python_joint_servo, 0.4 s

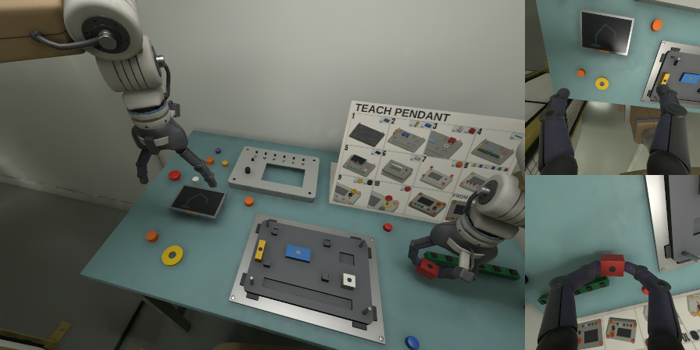R joints 101 55 -113 120 -75 -3 96, 324 -347 68, 1 0 -100, 55 84 0, 29, tips 0 -23 146, 0 23 146. L joints 116 23 -105 92 -84 23 -112, 414 206 210, 0 0 -100, 0 -100 0, 126, tips 0 75 146, 0 -74 147. Torso joints 533. Base. Camera 100 4 564, 69 5 -72, 7 -100 0
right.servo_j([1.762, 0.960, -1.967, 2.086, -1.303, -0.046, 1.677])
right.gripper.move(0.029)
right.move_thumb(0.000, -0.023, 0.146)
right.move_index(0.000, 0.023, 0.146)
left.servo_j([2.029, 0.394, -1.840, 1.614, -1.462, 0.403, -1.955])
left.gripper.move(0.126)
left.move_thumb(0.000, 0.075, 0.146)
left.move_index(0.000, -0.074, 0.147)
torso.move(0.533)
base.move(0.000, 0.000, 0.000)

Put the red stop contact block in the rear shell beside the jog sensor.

right.servo_j([1.779, 0.610, -1.999, 2.041, -1.219, -0.003, 1.730])
right.gripper.move(0.015)
right.move_thumb(0.000, -0.017, 0.144)
right.move_index(0.000, 0.012, 0.143)
left.servo_j([2.030, 0.395, -1.839, 1.617, -1.462, 0.403, -1.953])
